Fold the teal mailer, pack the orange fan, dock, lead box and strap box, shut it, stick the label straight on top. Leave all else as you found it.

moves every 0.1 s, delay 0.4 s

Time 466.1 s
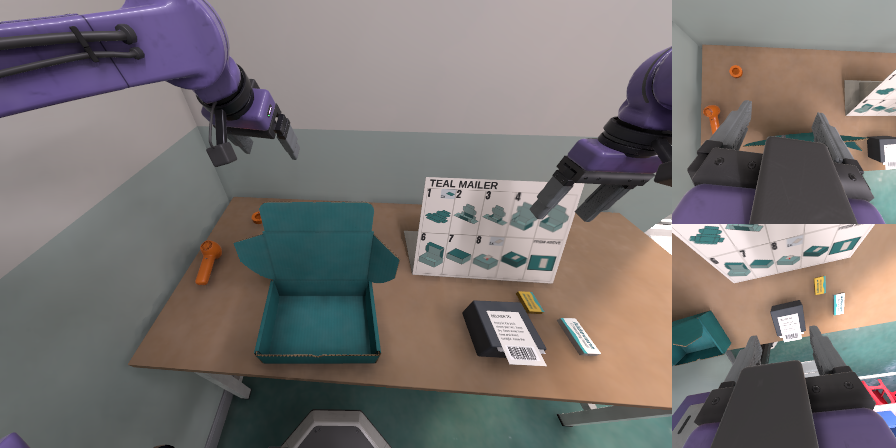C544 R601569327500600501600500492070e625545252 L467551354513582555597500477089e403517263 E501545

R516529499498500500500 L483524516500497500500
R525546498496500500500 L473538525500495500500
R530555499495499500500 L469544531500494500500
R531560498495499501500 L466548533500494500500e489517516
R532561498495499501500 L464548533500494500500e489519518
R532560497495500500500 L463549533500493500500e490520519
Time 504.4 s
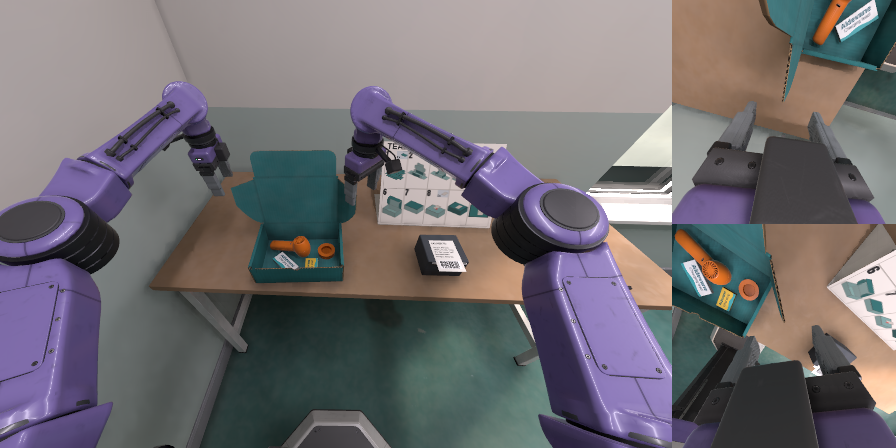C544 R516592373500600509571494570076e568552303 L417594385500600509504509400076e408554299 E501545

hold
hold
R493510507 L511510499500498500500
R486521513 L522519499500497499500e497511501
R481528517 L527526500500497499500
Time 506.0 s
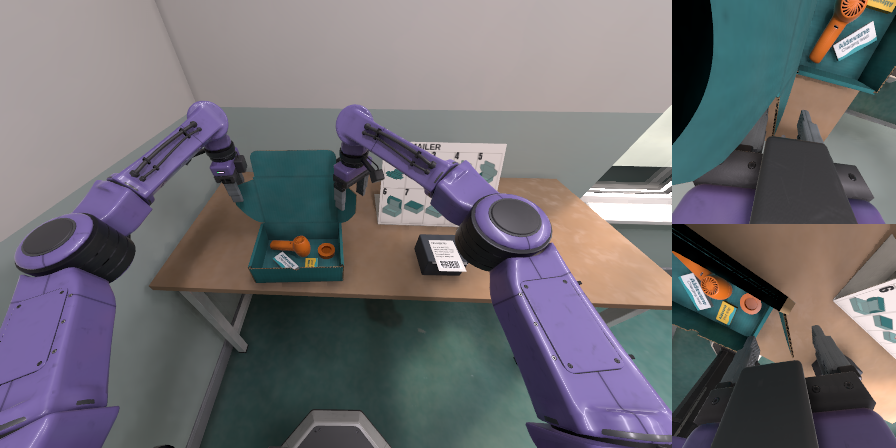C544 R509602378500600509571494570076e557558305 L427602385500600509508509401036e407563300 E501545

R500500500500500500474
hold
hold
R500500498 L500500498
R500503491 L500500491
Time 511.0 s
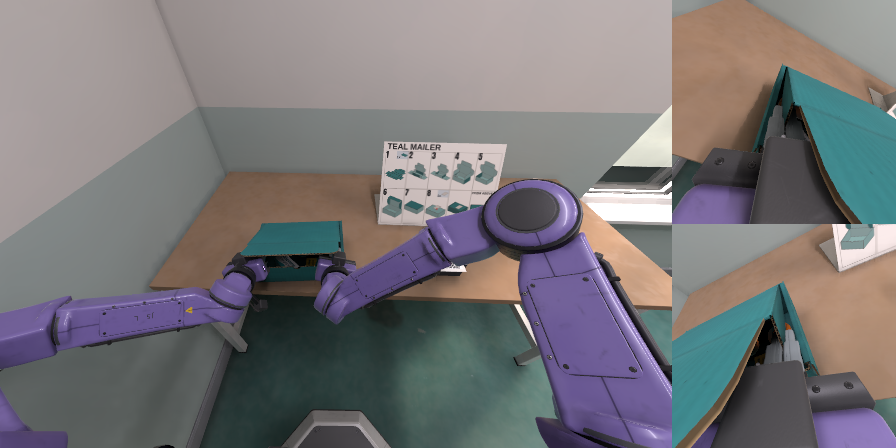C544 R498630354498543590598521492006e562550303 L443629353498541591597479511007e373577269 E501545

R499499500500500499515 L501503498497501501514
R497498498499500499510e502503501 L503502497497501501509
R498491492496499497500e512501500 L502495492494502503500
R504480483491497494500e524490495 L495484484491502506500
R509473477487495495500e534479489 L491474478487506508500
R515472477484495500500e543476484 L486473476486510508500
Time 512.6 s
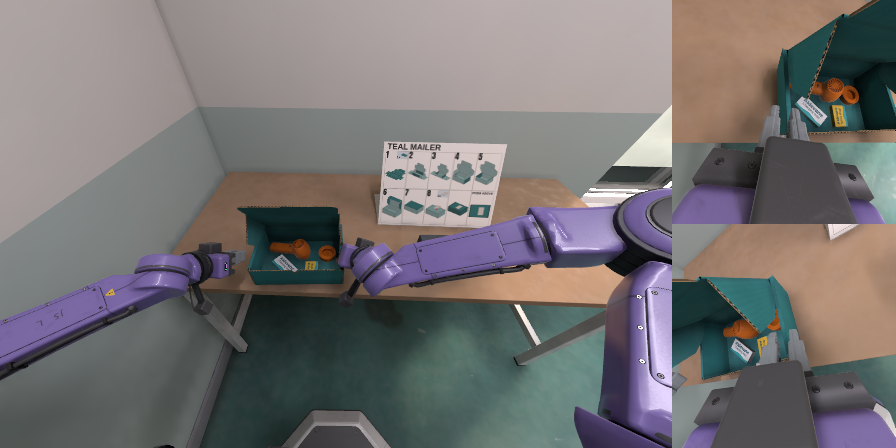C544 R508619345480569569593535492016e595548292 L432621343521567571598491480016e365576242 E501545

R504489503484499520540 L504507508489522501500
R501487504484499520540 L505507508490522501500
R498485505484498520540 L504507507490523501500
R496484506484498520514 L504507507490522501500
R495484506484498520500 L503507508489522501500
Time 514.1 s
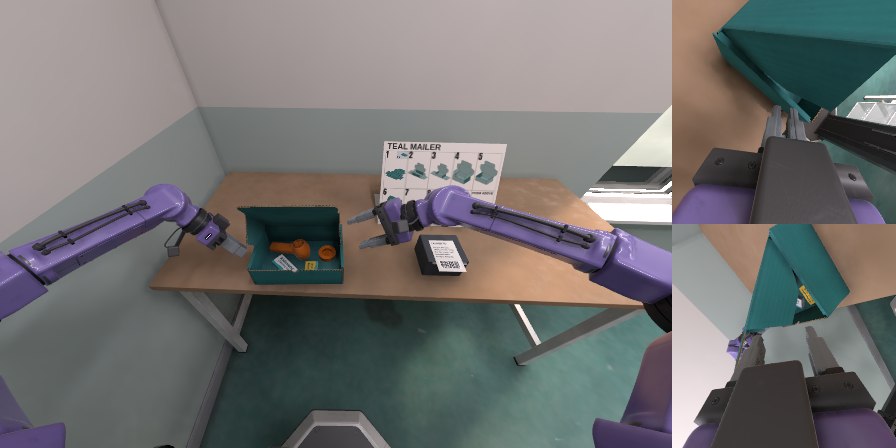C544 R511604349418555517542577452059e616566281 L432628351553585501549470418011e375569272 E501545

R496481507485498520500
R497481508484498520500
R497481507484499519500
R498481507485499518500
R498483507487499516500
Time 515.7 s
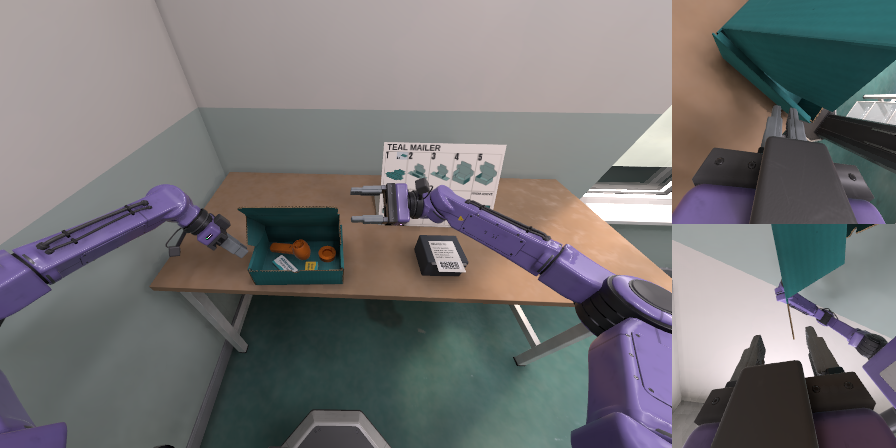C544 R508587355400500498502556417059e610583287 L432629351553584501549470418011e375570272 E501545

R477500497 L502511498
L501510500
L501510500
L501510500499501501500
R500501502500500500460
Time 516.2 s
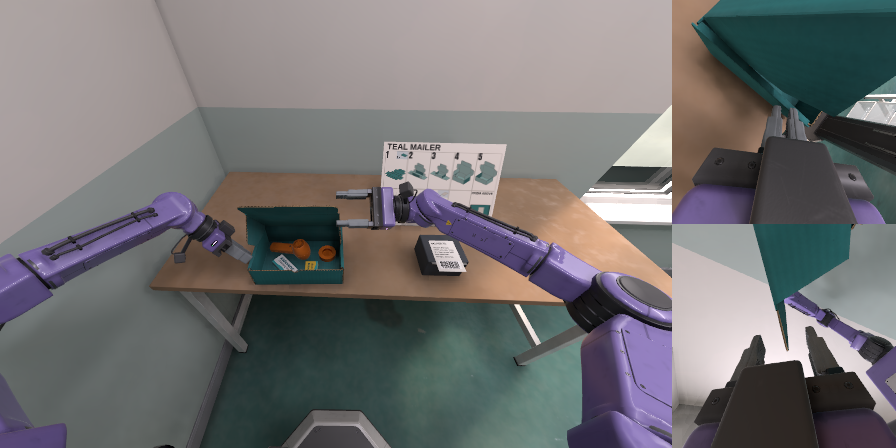C544 R497587352400500498502555417059e608583289 L435633349554584501549470418011e375570272 E501545

R499501502500500500460
R499501502500500500460
R499501502500500500479
hold
hold
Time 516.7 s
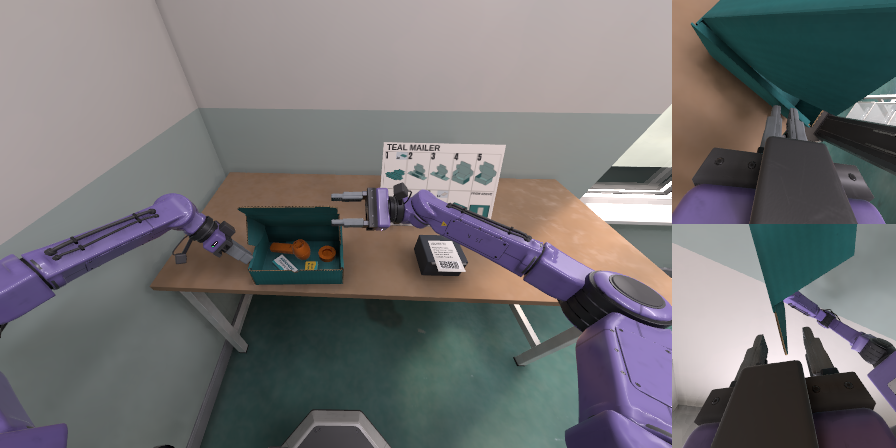C544 R496587352400500498501556417036e606584291 L435633350555584501548470418012e375571273 E501545

R500501501501500500500
R500503499506500500500
R500506496513500500500
R500509494519500500500
R500510493523500500500
R500511493524500500500
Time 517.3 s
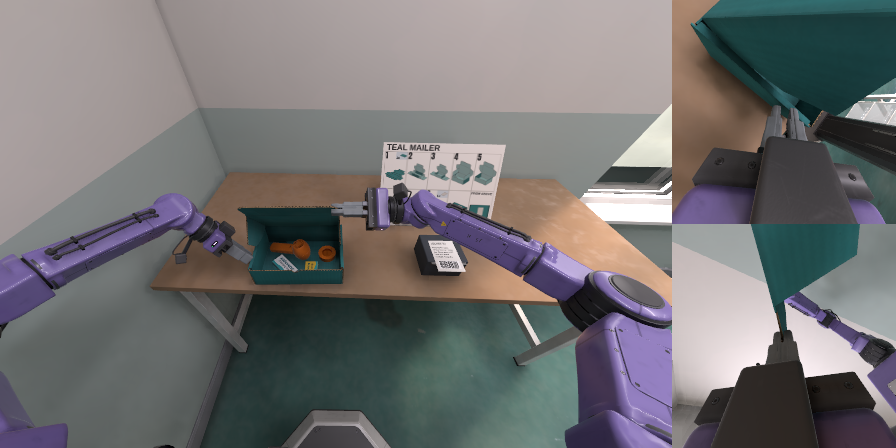C544 R496587352400499498501556417002e606584291 L435633350555584501548470418012e375571273 E501545

R500512493525500500500
R500512494525500500500
R500512495525500500500
R500512496525500500500
R500513497526500500500e500515496
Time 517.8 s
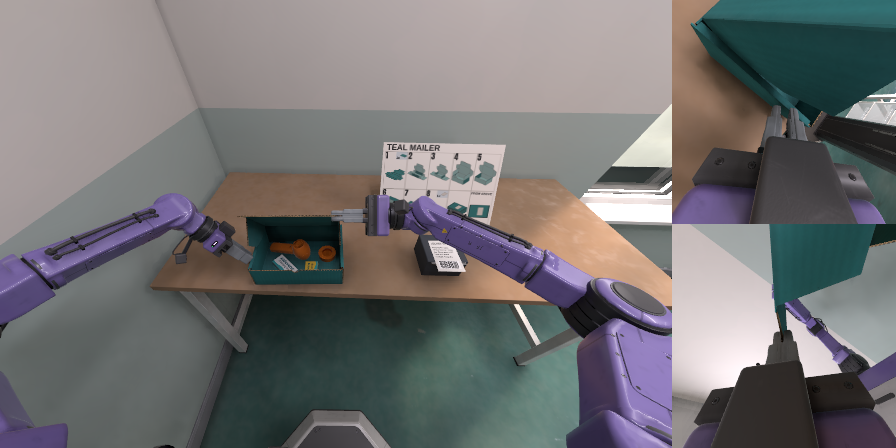C544 R496590349400499498501575434002e608587289 L435633350555584501548470418012e375571273 E501545

R500513497526500500500e500514496
R500513498526500500500e499515496
R500513498525500500500e499513496
R500513498525500500500e499512496
R500513499525500500500e498513496
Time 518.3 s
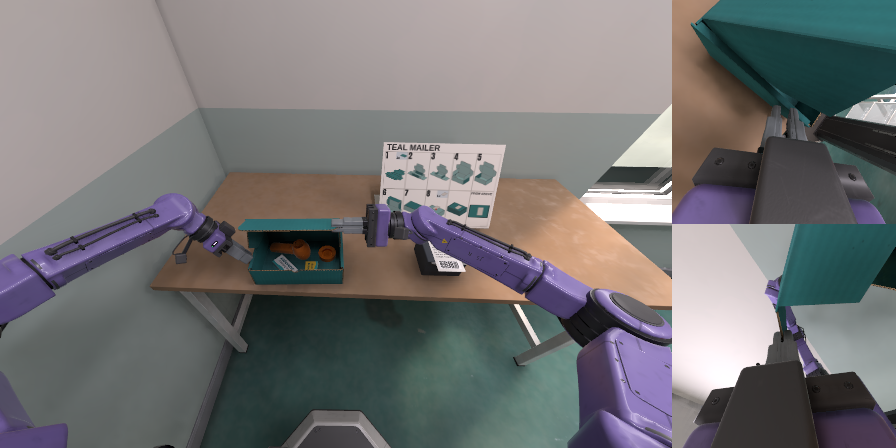C544 R496594345400500499500593464002e609592286 L435633350555584501548470418012e375571273 E501545

R500513500525500500500e497513497
R500513501525500500500e496514497
R500513501525500500500
R500513501525500500500
R500513501525500500500
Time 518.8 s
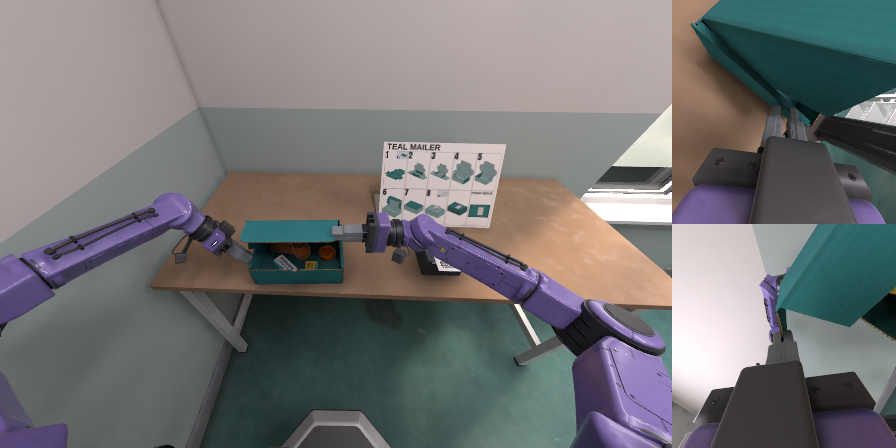C544 R496599343400499499499600499002e609597284 L435633350555584501548470418012e375571273 E501545

R499513502525500500500
R499512503525500500500
R499512504526500500500
R499511505525500500500
R499511505525500500500
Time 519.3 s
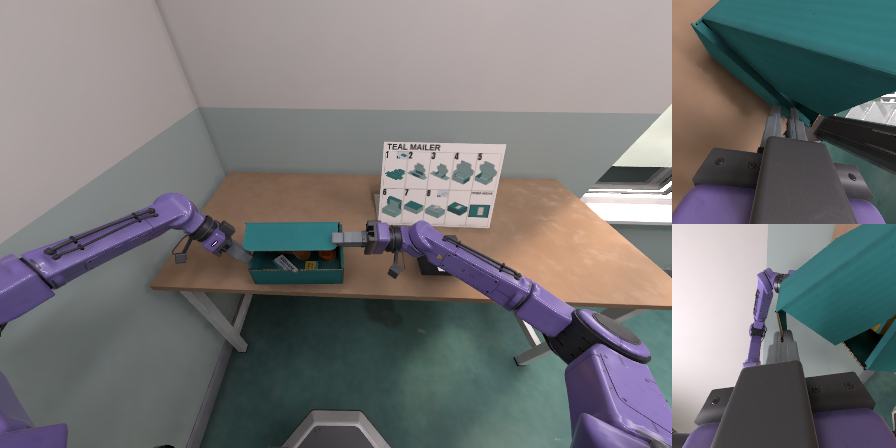C544 R496604343400499498499594535002e608603283 L435633350555584501548470418012e375571272 E501545

R499511505525500500500e493513498
R499510504522500500500e493512498
R499508504519500500500e494511498
R500505503512500500500
hold
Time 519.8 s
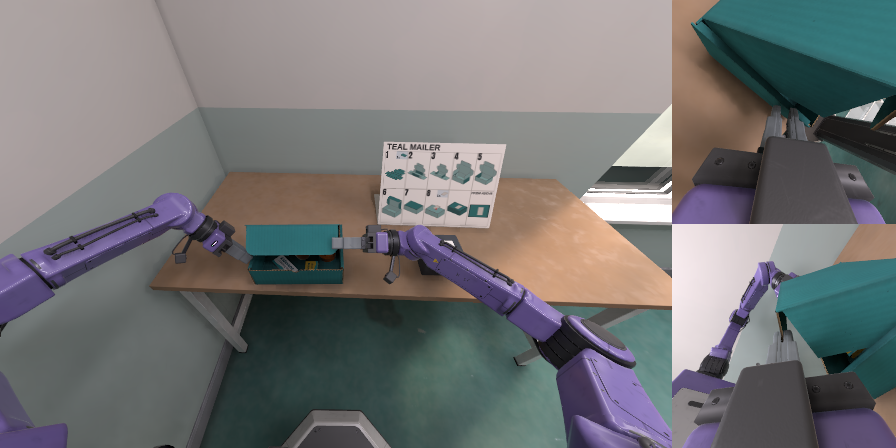C544 R496609344400499498498575566002e606607282 L435633350555584501548470418012e375571272 E501545

hold
hold
hold
hold
R499501502
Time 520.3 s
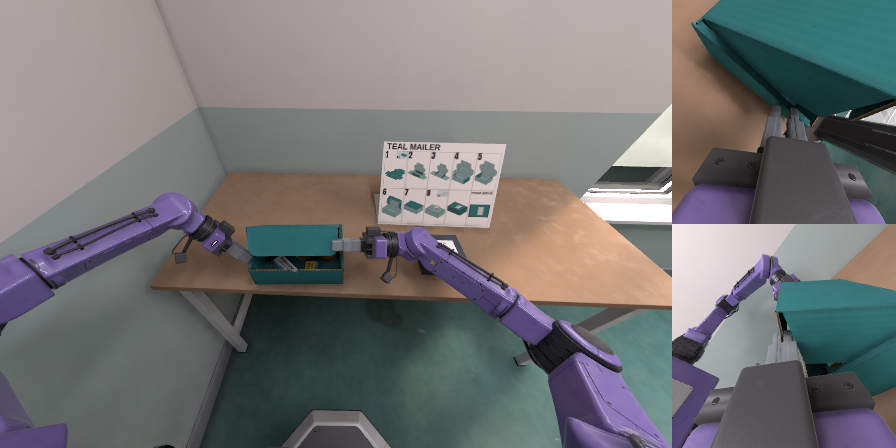C544 R496612345400500498498558581002e604611281 L435632350555584501548470418012e375571272 E501545

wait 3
R499496498495500499500
R500491494489500499518
R502485490486499499500
R507483490487499500536
R516489494
R524496499496500499500
R527504503500499494500
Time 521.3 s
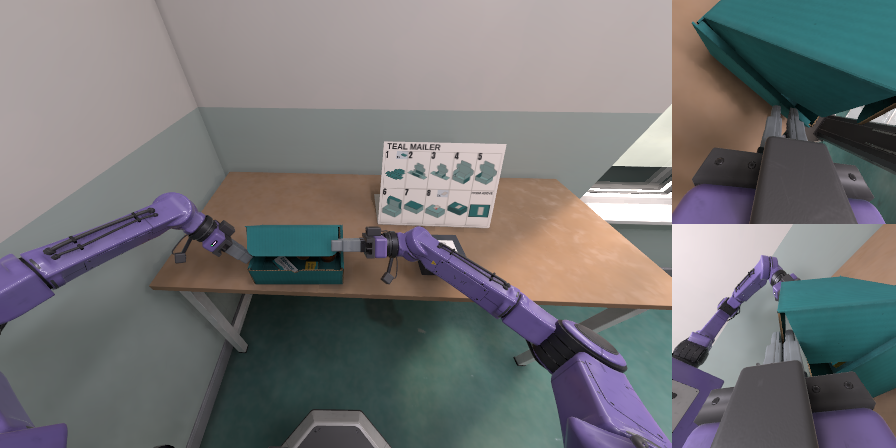C544 R496610344400500499499564577020e605610281 L435632350555584501548470418012e375571272 E501545

R523511506502499488500 L500507500
R516517509503498482500 L495494500
R510520510504498478469e502480509 L490478500500501503500
R506521510504497477500 L488462502502505507500
R505520509505498476500 L490452503505509511500
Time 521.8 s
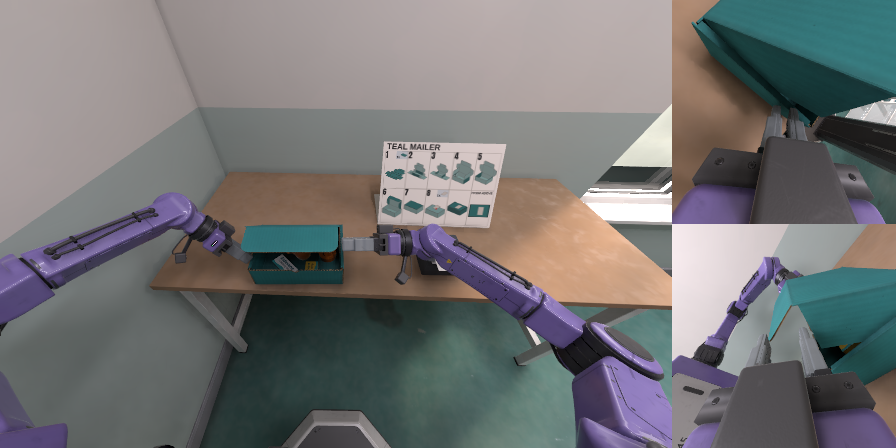C544 R503607342400503498501570571042e611605278 L435632350555584501548470418012e375571273 E501545

R506520508505498477500 L495454504506513515500
R507520509505498476500 L498460505507515516540
R507521510504498476500 L499465506507517517540
R506520510504498476500 L499466507507517517540
R502518508504498476500 L499465506507517518540e514481513
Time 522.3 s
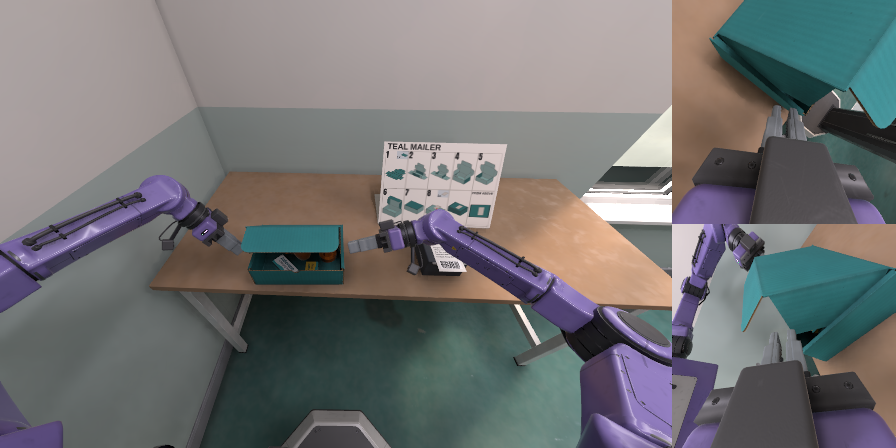C544 R508615345406533496519563576011e612597281 L431621350548588500545476414011e375567271 E501545

R499517507505498477500 L499465506507516518536e514482512
R495515506505498477500e481485519 L501465506507516517500
R492514505505498477500 L504466508507516517500
R491511504504498479500 L515467507506515516500
R493509503503499482500 L529469507506514515500
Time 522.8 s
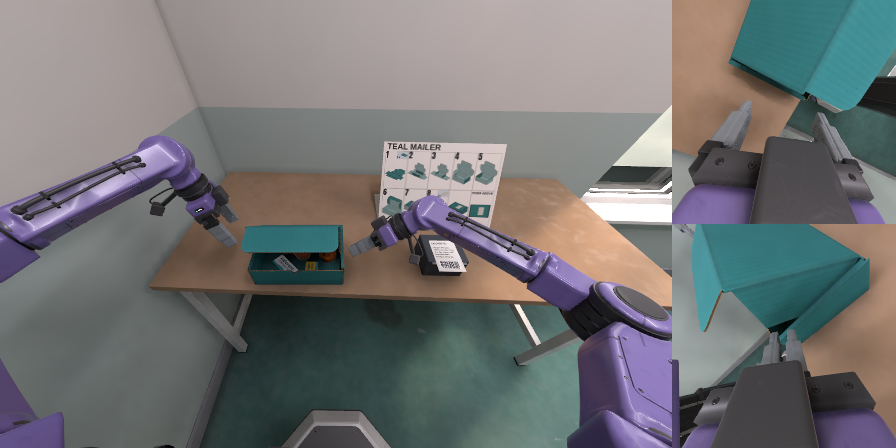C544 R510623349423563496535548580011e609588287 L431606352525597501527494404094e379558276 E501545

R496506502502499489500 L547477505504510510500
L561486503e536482523
L569494501e539487525
L571497501e541489524
L571498501e545489523
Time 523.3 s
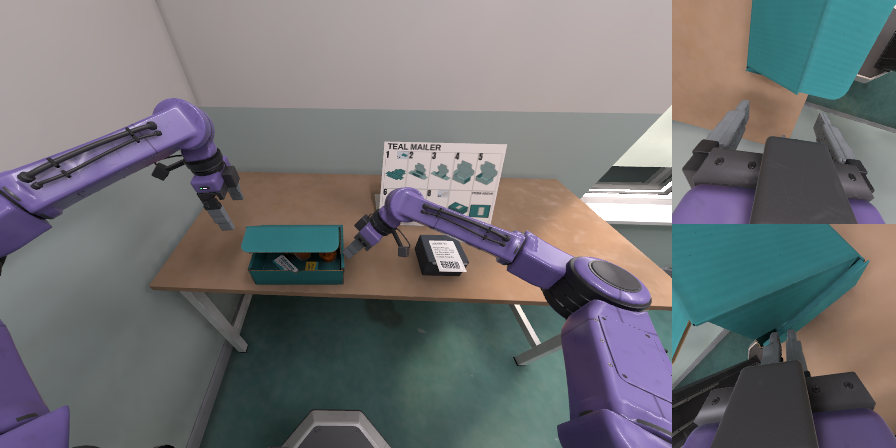C544 R507628350445583499545531584011e601581295 L437592355503600507505507400094e387549281 E501545

L569498500e547490521
R500500499 L560498500e543493517
L549498500e535495512
L530499500e522498507
L514500500
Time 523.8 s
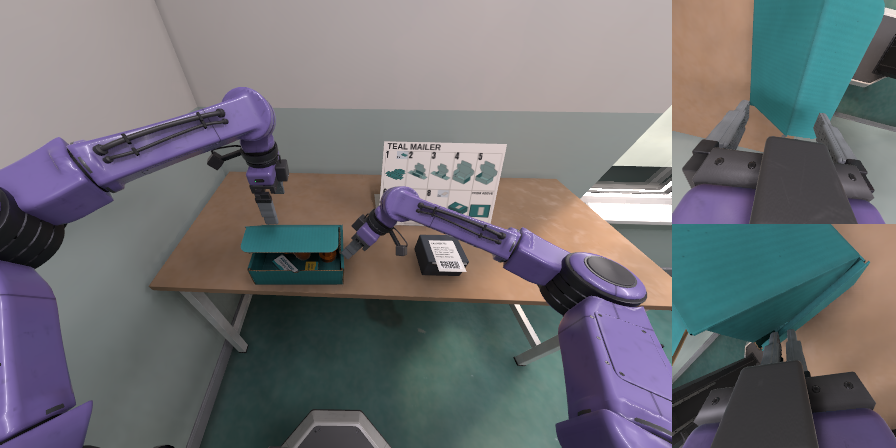C544 R506629351447585499545530584011e599580296 L465589356500600508502508400094e404543291 E501545

hold
hold
hold
hold
hold
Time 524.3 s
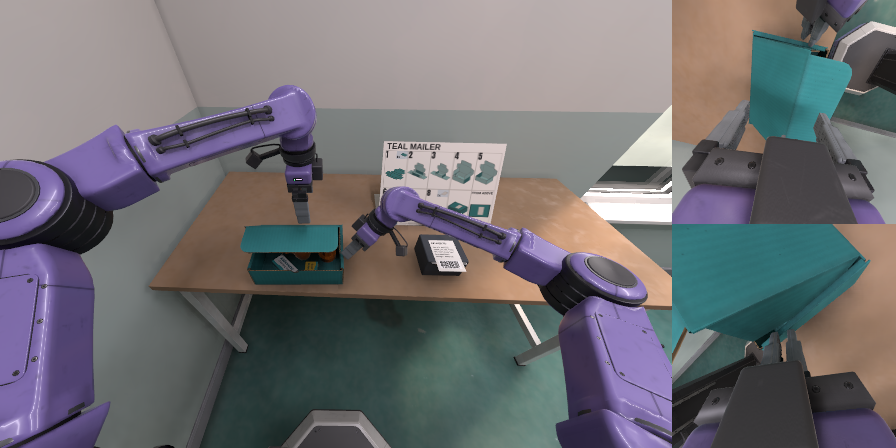C544 R506629351447585499545530584011e599580296 L480588356500600508502508400094e417540296 E501545

hold
R500500499
R500500498
hold
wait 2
R501505499500501500500 L501513494
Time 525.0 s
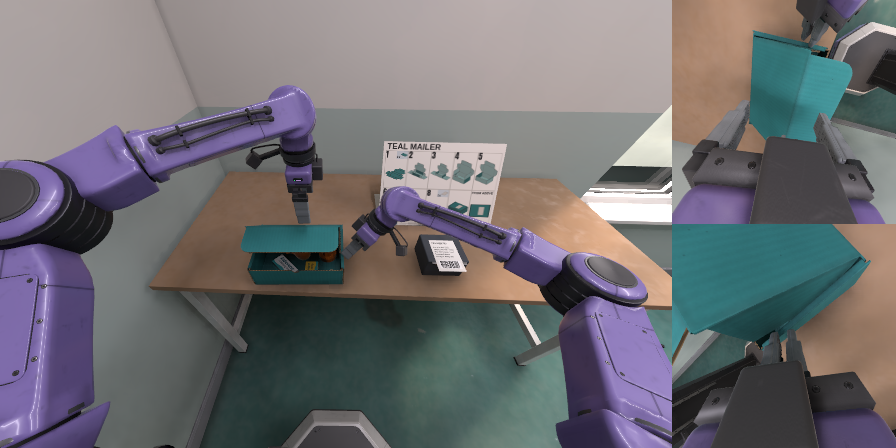C544 R506629350447585499545530584011e599580296 L480588356500600508502508400094e417541296 E501545

R501510498500502500500 L501525488500501500500
R501513498 L502534483
R500512499 L501533484501501500500e487511501
R499511500 L501534486502501500500e488512502
R498511500 L500535490505501500500e487513502
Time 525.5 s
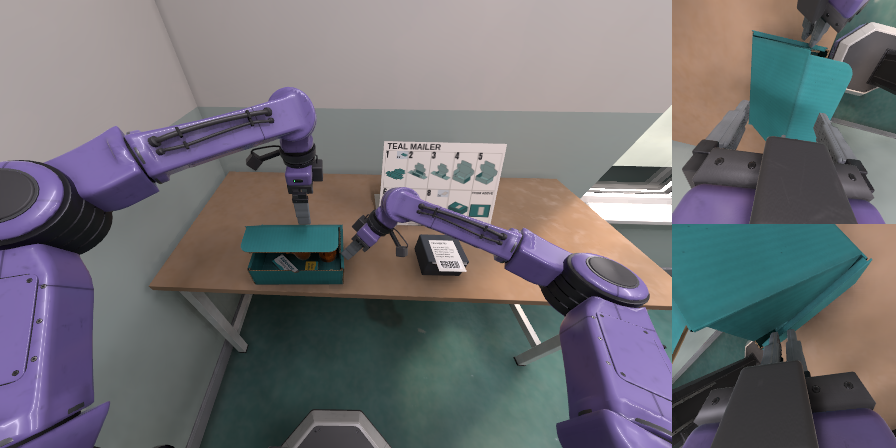C544 R506629350447585499546530584011e599580296 L480590355500600508502508400094e417541296 E501545

R498511500 L500537496509500500500e487513501
L500537502513500500492e487513500
L499532505513500500500
L499523506513500500496
L499515506514500500500
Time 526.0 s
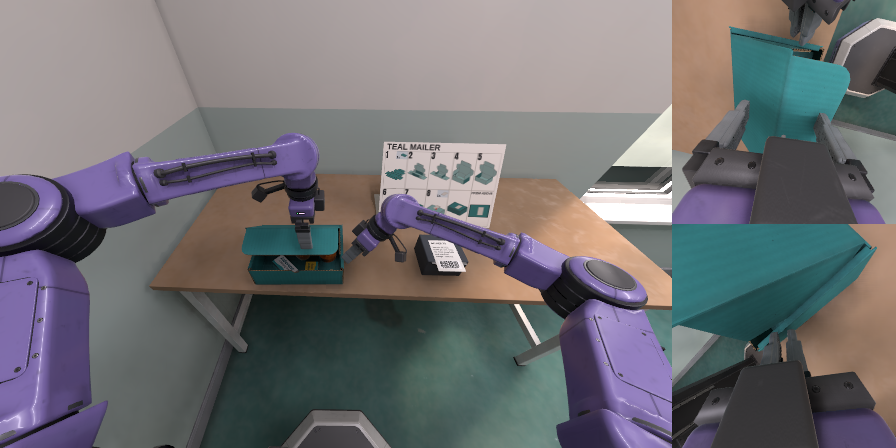C544 R506633350446584500547530583012e600582296 L481605350500599512500512401094e411545297 E501545

L499511506515500500488
L499509506516500500500
L500509505515500500492
L500509503513500500500
L500510501510500500494
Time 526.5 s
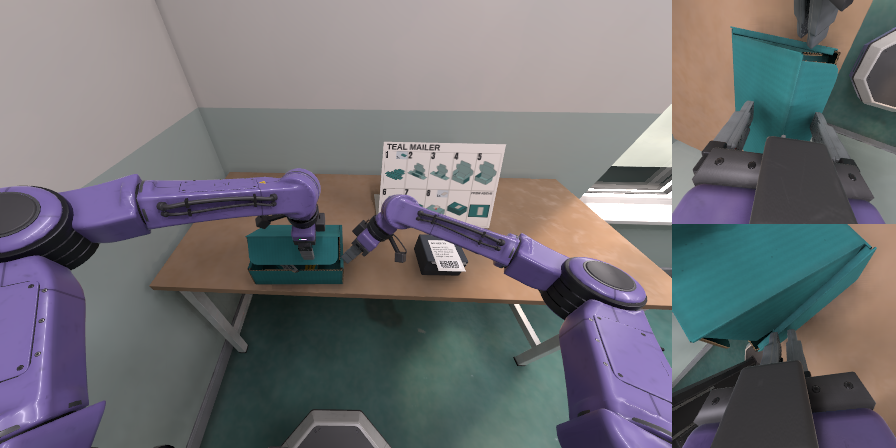C544 R506633350445584501547530583012e600582296 L481615351500595531501531405072e407549297 E501545

L499511499507500500500e497504500
L499512497e497506501
L499512497
L499512496498500500500
L499513496497500500500
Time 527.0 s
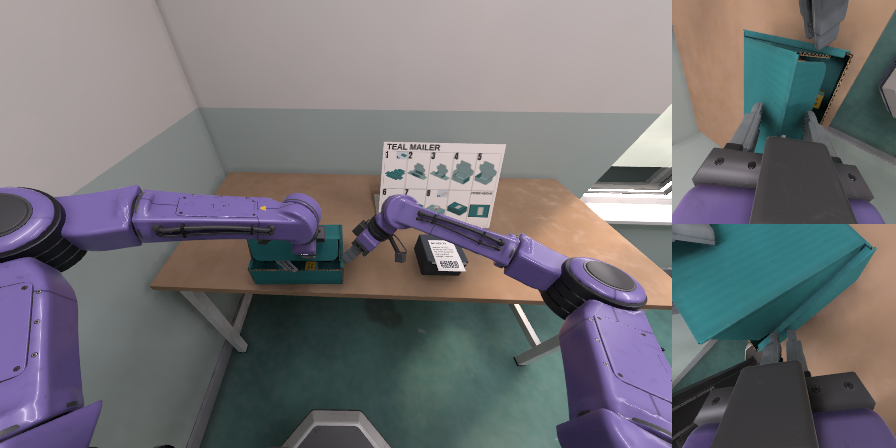C544 R506633351445584501547530583012e600582296 L481618351500587548501548413059e405548296 E501545

L499514494495500500500
L499515489492500500500
L499515483487500500503
L499513482483500500500
L500511485480500500506e503506504
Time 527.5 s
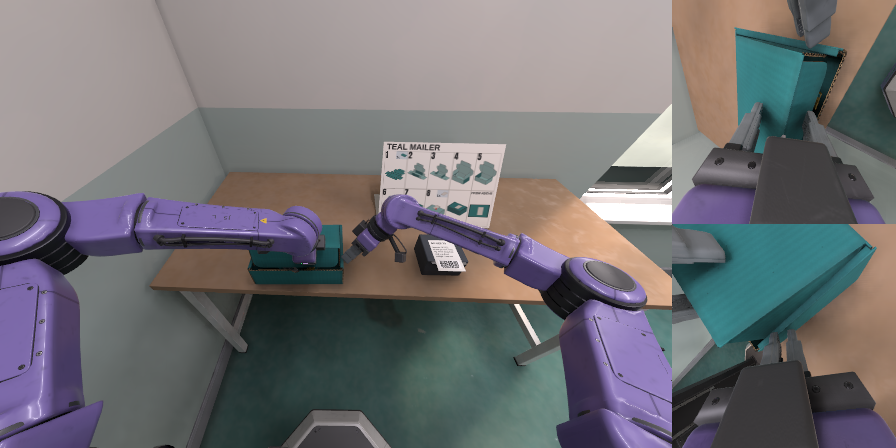C544 R506633350445584500547530583012e600582296 L481623349500587549501549413059e405550296 E501545

L500508489478500500500e505507505
L500506493478500500507e508508507
L500505499479500500500e510509508
L500506506481500500503
L500508508484500500500
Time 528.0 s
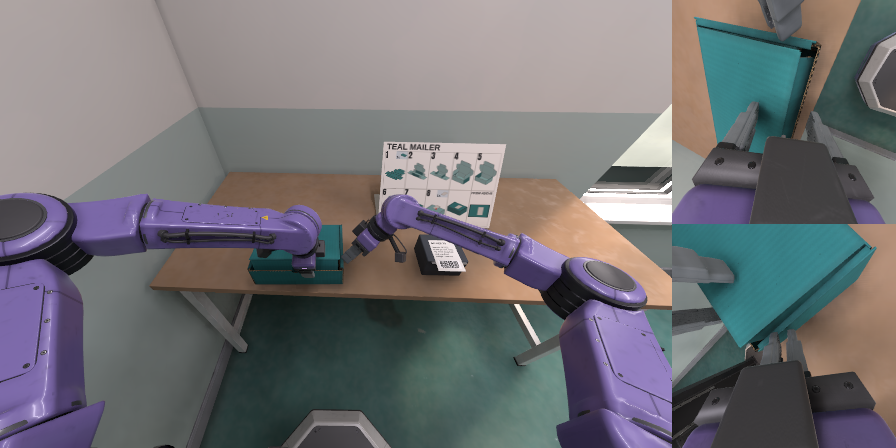C544 R506633350445584500546530583012e600582296 L481627342500595532501532405070e405551297 E501545

L500508507487500500500
L500508504
L499507502
hold
hold
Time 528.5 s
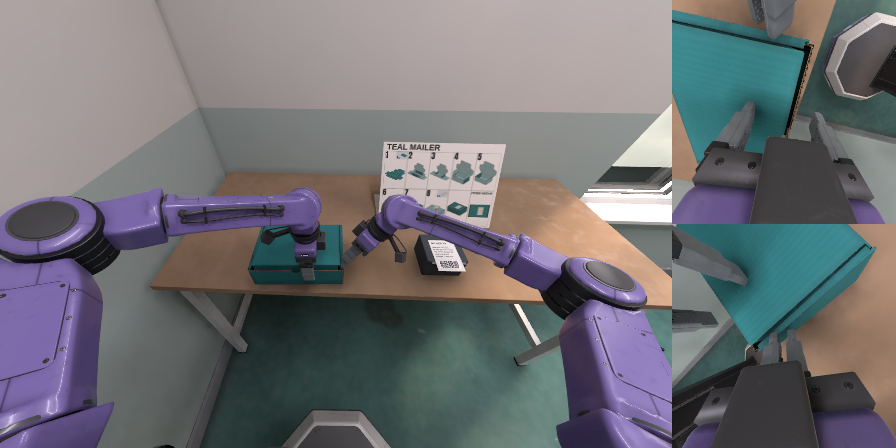C544 R506633350445584500547530583012e600582296 L481629342500600505500505400080e409555300 E501545

hold
R504501500 L499492501
R509492500 L500482501
R513483500e506492497 L501473501
R513476500 L502472499
R509481499 L501480498
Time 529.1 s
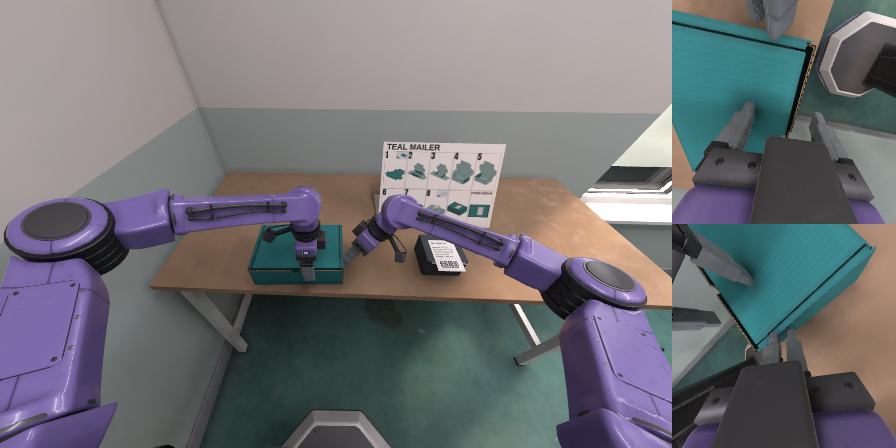C544 R506633350445584500546530583012e600582296 L481631342500600501500501400080e411556301 E501545

R504491499
hold
hold
hold
hold
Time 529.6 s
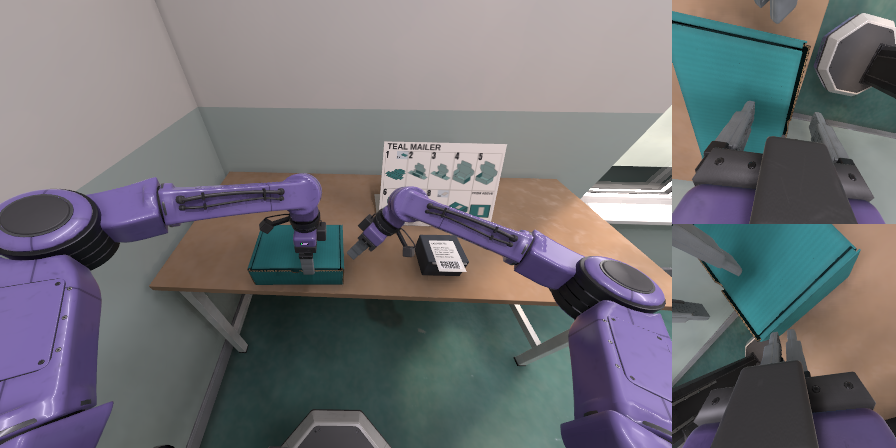C544 R510627350447584500547530583011e602579294 L481622342500600500500500400080e411552299 E501545

hold
hold
R500500500 L500501500
hold
L500501499
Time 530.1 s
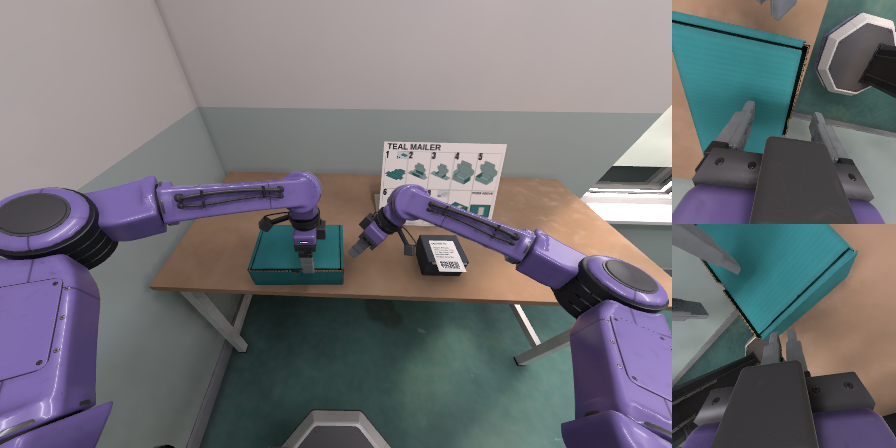C544 R511626350447585500547530583011e603579294 L481622342500600500501500400080e411551299 E501545

hold
hold
hold
B499500499
B491500489
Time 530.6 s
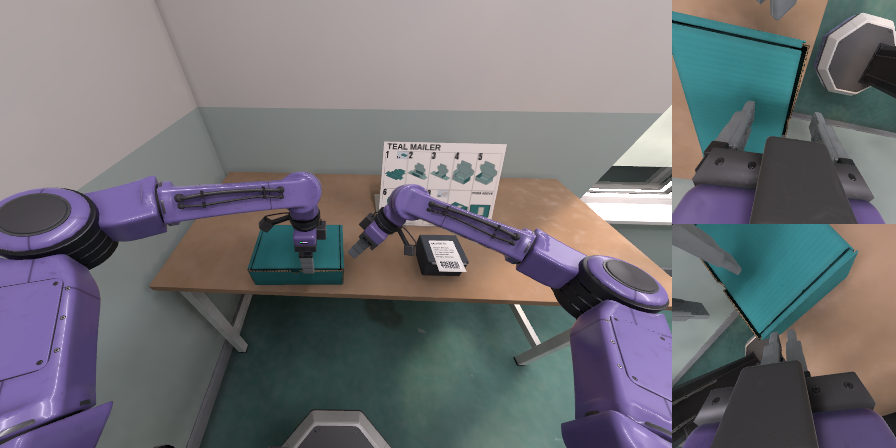C544 R511626350447585500547530583011e603579294 L481622342500600500500500400080e411551299 E501545

B477501471
R502499498 L501499498 B464501454
L503497495 B459502447
B464502454
B477501470
hold
